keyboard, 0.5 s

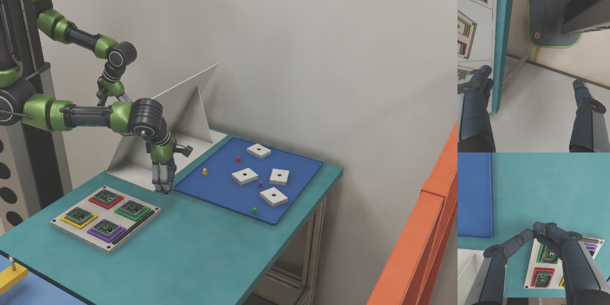R -161 753 1099, 7 99 -13, -27 -11 -96, 2, tips 0 -10 145, 12 8 146, -12 12 147. L -377 750 1516, 11 99 -4, -93 12 35, 126, tips 0 75 145, 12 -74 147, -12 -74 147. Base. Camera 1695, 0 50 86, 100 -1 0

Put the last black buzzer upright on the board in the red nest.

R> a103 f8 w7 q7 x2 L> a1
